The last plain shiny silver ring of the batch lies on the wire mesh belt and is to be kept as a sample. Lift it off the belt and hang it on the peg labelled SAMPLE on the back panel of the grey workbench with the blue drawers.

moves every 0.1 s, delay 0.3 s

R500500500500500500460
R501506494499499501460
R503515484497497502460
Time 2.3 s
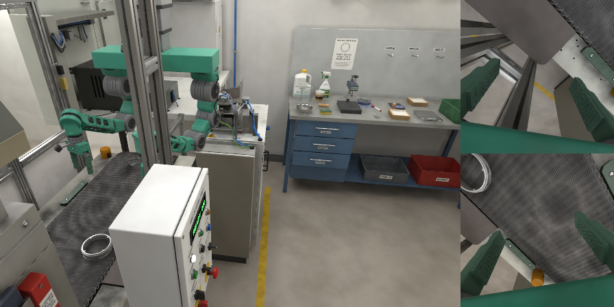C530 R324694544502599489417508555104e350671633 L410697509496600492470506595104e452677588

R505525473495496503500
R506533464494495504500
R506538458492494505460
R507541456492493505460
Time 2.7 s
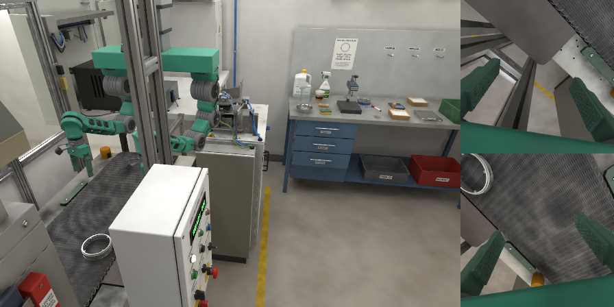C530 R325698541501599487415507553104e350673632 L410697509496600492470507595104e452677588

R508541455491492505460
R508541455491493505468
R508541454491493505500
R508541454491493505500
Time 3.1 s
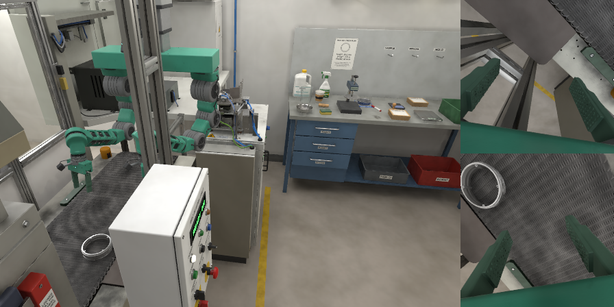C530 R327712525496598479411506545073e349681626 L410697509496600492470507595104e452677588

R507541455491492505500
R508542455491492505500
R507538458491493505500
R507533462492494505500
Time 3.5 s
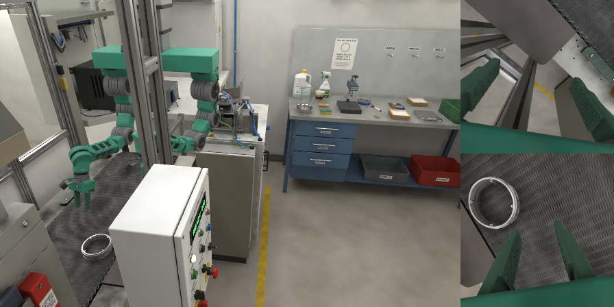C530 R330728508492595468407504536046e349686621 L410697509496600492470507595104e452677588

R506529468493495504500
R505523475495496503500
R503516483496497502500
hold
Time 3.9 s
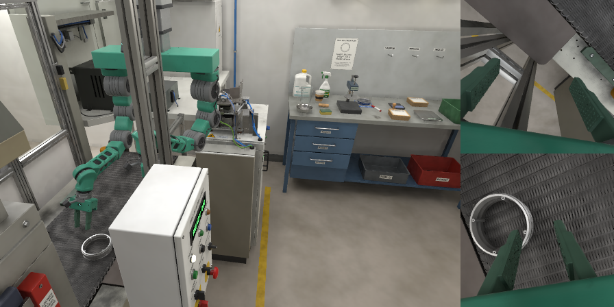C530 R333742492490590459404501527046e349688613 L410697509496600492470507595104e452677588

hold
hold
R500508498
R501516496
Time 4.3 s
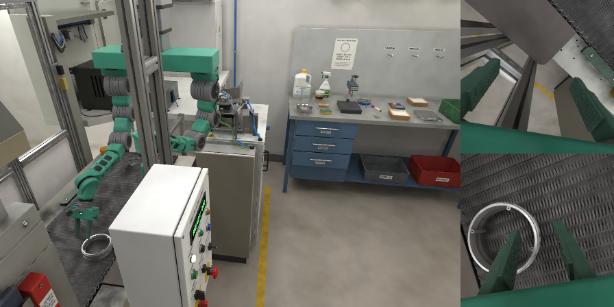C530 R334748486489588455403500523046e349688609 L410697509496600492470507595104e452677588

R502523495
R502523494
R501522495
R501518496
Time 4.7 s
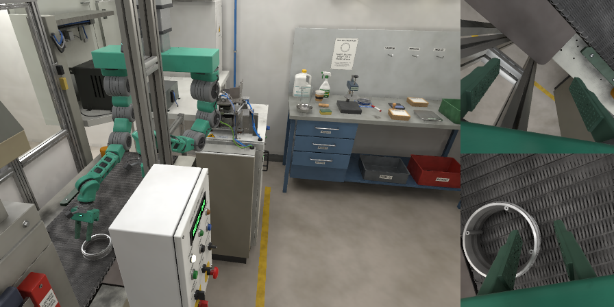C530 R334751485489588454403500523046e349688609 L410697509496600492470507595104e452677588

R501510498
hold
hold
R500500500
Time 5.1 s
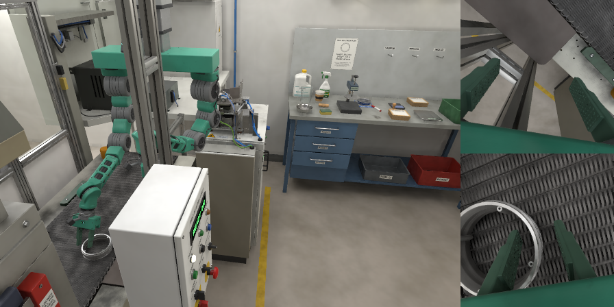C530 R335759484489588455403500523046e349688606 L410697509496600492470507595104e452677588

hold
R500500500500499500460
R500500500500499500460
R500500500500500500460
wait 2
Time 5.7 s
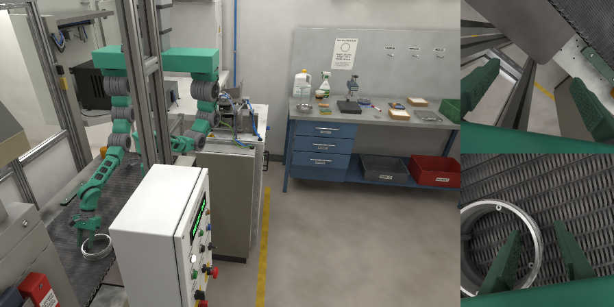C530 R335760484489588454403500523046e349688606 L410697509496600492470506595104e452677588

R500500500500500500460
R500500500500500500466
hold
hold
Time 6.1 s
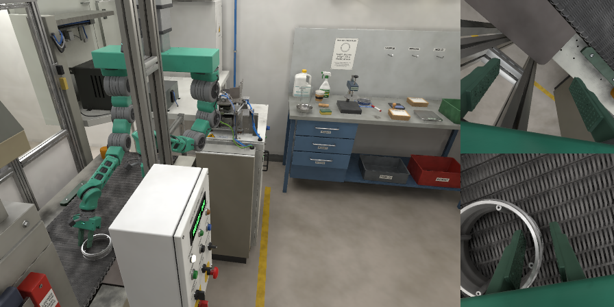C530 R335760484489588454403500523030e349688606 L410697509496600492470506595104e452677588

hold
hold
hold
R500493500 L498500501
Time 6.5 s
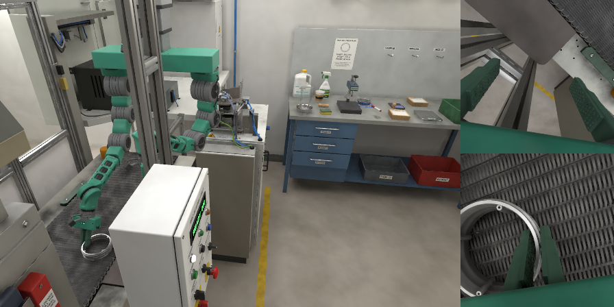C530 R335760484489588454403500523011e349688606 L410697509496600492470506595104e452677588

R500480500 L495500504500501500500
R498464501 L491499506500502500500
R494451504499501500500 L489499508500502500500
R489447509500503499500e500500507 L488499510500502500500e499494506
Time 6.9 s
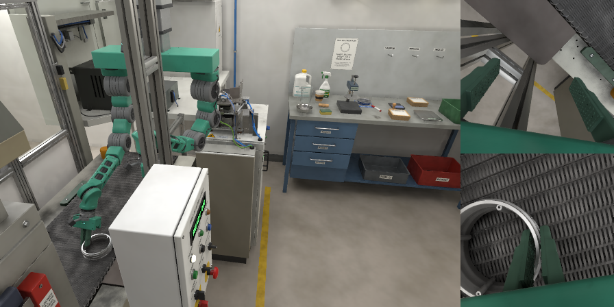C530 R335759484489588455403500523010e349688606 L410697509496600492470506595104e452677588

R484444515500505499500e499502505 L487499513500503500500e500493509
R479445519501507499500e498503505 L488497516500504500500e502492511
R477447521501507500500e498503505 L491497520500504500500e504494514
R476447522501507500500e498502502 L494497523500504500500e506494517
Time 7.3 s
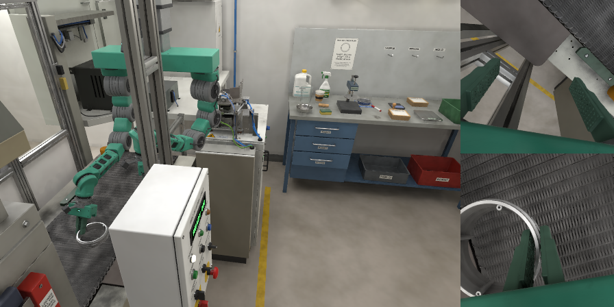C530 R332741486488588454403500525010e349688609 L406696512496600492472506596104e452676589

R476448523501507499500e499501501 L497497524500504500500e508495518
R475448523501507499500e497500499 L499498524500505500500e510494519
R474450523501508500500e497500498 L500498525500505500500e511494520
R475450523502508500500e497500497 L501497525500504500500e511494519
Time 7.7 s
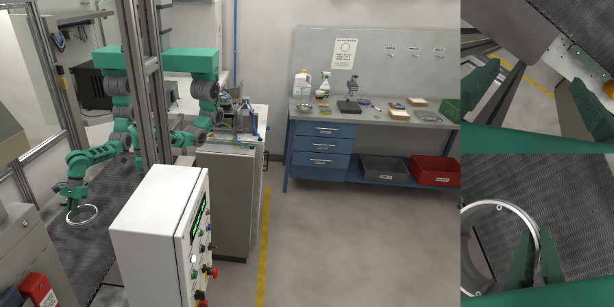C530 R324720494484588456406500533009e348689612 L403695520496600492477507597104e453673595

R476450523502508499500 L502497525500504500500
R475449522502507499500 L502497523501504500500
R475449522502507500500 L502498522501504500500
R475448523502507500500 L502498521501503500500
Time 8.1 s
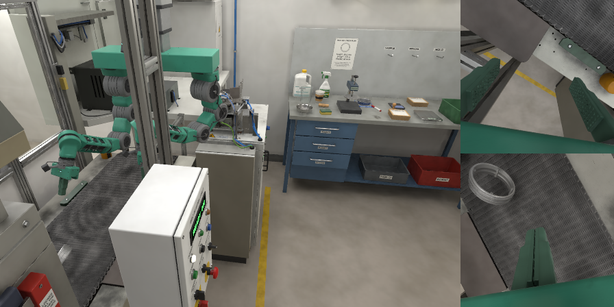C530 R314700503481589458409500542000e346689611 L403694530495600492483507598104e457671602

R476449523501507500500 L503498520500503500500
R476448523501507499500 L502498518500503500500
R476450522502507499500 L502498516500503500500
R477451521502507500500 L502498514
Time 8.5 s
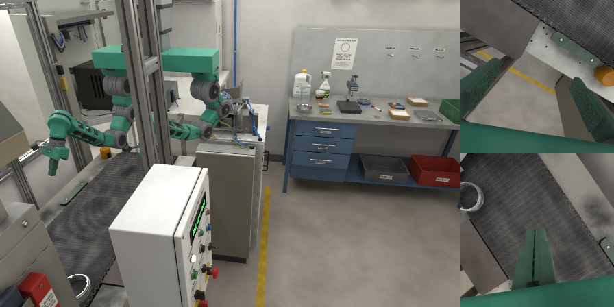C530 R305680512478589461414500550000e342684607 L404693538494600493488507599104e461671608

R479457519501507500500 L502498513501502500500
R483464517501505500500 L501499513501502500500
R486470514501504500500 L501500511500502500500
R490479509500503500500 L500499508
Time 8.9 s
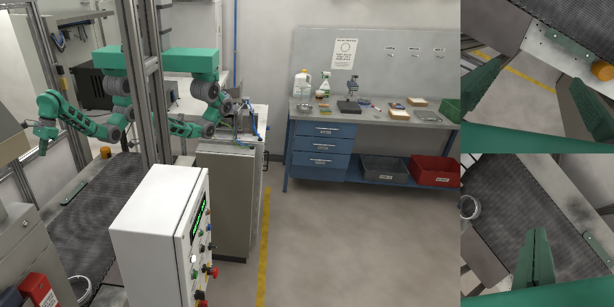C530 R296661520475590464418500558000e338674603 L405692544494600492491507599104e464671613

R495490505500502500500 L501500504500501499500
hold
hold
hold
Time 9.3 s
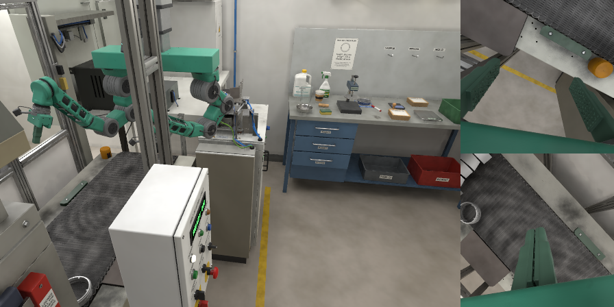C530 R291651525473590466422500562000e336664603 L405692548494600493494507600104e466671615

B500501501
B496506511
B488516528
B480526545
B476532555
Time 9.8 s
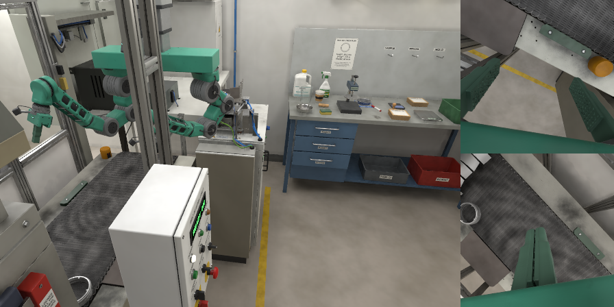C530 R291651525473590466422500562000e336663604 L405692548495600493494507600104e466670615

B476532557
B479528550
R499499500 B485520535
B494509516
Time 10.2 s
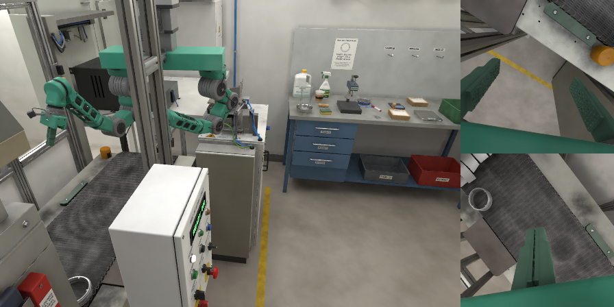C530 R314651518478590464415500553000e349663601 L425692554495600492483507598104e477670627

B507502513
B523501526
L501499497500500500500 B538504544
B549507557
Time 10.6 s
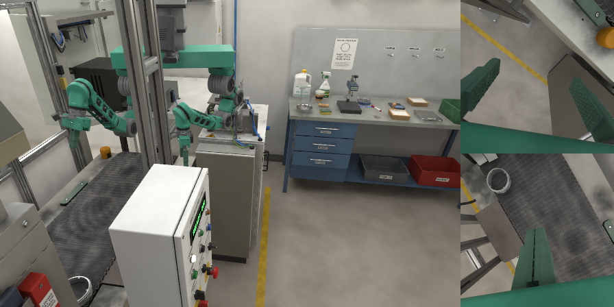C530 R337651514481590462410500543000e362663600 L443692562496600492472507596104e487670640

B551508562
B548508559
B539507548
B525504531
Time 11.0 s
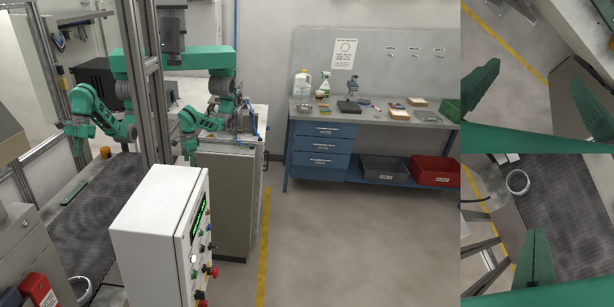C530 R353650490486590459406500533000e369663579 L453692549497600491462507592104e488670633

hold
hold
hold
hold
